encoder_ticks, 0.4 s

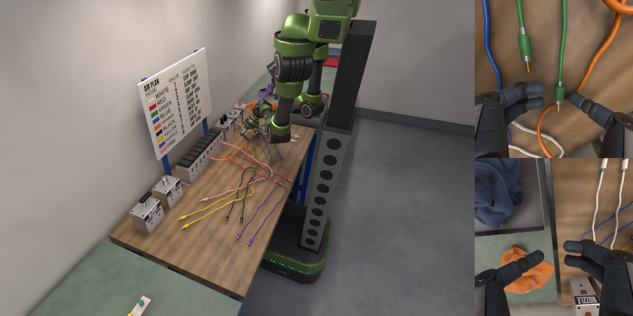R joints 28 -12 132 -38 -101 -134, 299 -422 173, -10 0 -99, 0 100 0, 26, tips 0 -22 130, 12 21 131, -12 21 131. L joints -59 11 80 -41 -91 -89, 375 -124 9, 1 0 -100, 84 55 1, 32, tips 0 29 133, 12 -20 131, -12 -20 131. Torso joints 707. Base. Camera -145 1180 969, 34 -71 -62, -91 -41 -3
2372,1914,3555,1621,902,518,26,0,-22,130,12,21,131,-12,21,131,1380,2169,2955,1586,1009,1039,32,0,29,133,12,-20,131,-12,-20,131,707,0,0,2048

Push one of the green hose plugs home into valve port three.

2372,1914,3555,1621,902,518,27,0,-22,130,12,22,131,-12,22,131,1382,2175,2944,1591,1016,1039,27,0,24,131,12,-20,131,-12,-20,131,707,0,0,2048
